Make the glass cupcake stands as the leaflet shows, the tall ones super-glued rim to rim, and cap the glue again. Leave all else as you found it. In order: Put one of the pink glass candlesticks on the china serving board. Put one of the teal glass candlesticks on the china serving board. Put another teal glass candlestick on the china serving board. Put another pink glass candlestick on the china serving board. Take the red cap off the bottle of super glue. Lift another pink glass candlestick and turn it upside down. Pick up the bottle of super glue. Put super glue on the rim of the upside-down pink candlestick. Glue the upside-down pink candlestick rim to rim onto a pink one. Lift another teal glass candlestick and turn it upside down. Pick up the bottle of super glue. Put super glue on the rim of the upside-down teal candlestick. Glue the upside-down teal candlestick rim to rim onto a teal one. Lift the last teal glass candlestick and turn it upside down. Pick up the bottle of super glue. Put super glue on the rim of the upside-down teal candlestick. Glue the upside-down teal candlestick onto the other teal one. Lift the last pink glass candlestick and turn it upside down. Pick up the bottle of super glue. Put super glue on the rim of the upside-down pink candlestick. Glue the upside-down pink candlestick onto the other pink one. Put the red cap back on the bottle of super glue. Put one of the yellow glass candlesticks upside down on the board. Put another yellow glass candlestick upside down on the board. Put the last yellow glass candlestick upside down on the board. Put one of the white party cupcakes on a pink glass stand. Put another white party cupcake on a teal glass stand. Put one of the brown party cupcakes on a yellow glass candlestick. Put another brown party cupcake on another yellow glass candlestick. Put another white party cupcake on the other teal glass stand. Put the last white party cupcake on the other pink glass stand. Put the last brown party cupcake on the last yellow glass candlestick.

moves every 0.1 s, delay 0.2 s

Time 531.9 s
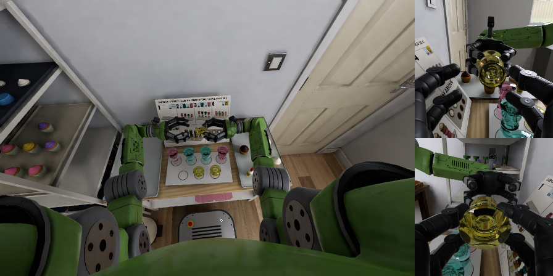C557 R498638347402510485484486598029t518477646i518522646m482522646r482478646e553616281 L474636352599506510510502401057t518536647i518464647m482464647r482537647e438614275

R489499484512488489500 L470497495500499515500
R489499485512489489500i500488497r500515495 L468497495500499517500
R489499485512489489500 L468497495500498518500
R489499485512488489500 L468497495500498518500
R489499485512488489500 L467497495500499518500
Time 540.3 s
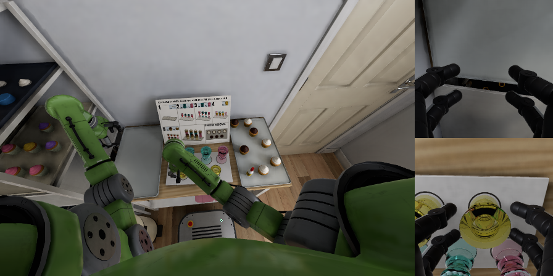C557 R467681311498600500401498489062t519461646i518539646m482539647r482461647e528627264 L387640341497598521508521403057t518536647i518464647m482464647r482536647e429609269

R501491499
R501490499
R501488499
R501488499
R500485499
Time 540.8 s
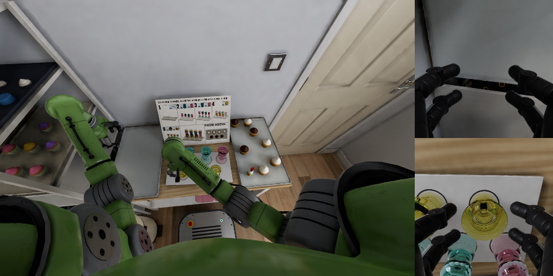C557 R467676311498600500401498489062t519461646i518539646m482539647r482461647e528625264 L387640341497598521508521403057t518536647i518464647m482464647r482536647e429609269

R501481499
R501477499
R502475498
R502473498
R503473499
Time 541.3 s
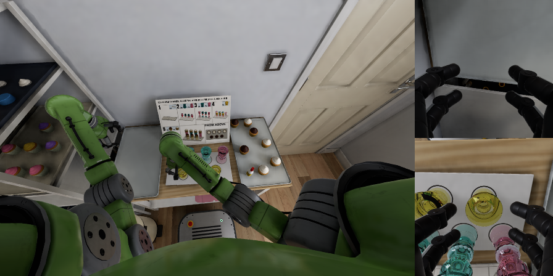C557 R467665311497600500401497489062t519461646i518539646m482539647r482461647e527621264 L387640341497598521508521403057t518536647i518464647m482464647r482536647e429609269

R508475502501500500500
R516479507
R525482513502500500500
R532486518502500500500
R536488521503501499500
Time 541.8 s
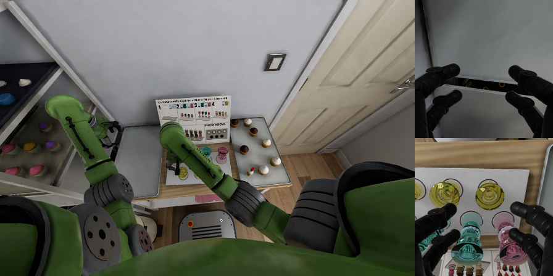C557 R473654314497600502401497489062t519461646i518539646m482539647r482461647e530615264 L387640341498598521508521403057t518536647i518464647m482464647r482536647e429609269

R539489522503501499500
R540489521504500499500
R541490521504500499500
R542490522503500499500
R542492522503500500500
